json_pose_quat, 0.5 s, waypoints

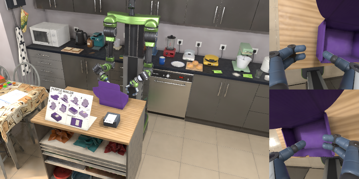R 533 -100 138, 33 27 -91, -20 -92 -34, 40, tips 0 -29 130, 12 28 131, -12 28 131. L 516 152 126, 33 -19 -93, -6 -98 17, 40, tips 0 29 129, 12 -28 131, -12 -28 130. Base. Camera 2192 637 1249, -82 -22 -52, -28 96 4
{"right": {"position": [0.533, -0.100, 0.138], "rotation": [0.157, -0.968, 0.126, -0.150], "gripper": 0.040, "thumb": [0.000, -0.029, 0.130], "index": [0.012, 0.028, 0.131], "middle": [-0.012, 0.028, 0.131]}, "left": {"position": [0.516, 0.152, 0.126], "rotation": [0.092, 0.981, -0.017, 0.170], "gripper": 0.040, "thumb": [0.000, 0.029, 0.129], "index": [0.012, -0.028, 0.131], "middle": [-0.012, -0.028, 0.130]}, "base": [0.000, 0.000, 0.000]}

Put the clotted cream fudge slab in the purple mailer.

{"right": {"position": [0.572, -0.300, 0.129], "rotation": [0.035, -0.987, 0.072, -0.137], "thumb": [0.000, -0.028, 0.130], "index": [0.012, 0.027, 0.130], "middle": [-0.012, 0.028, 0.130]}, "left": {"position": [0.516, 0.151, 0.125], "rotation": [0.091, 0.981, -0.017, 0.170]}}
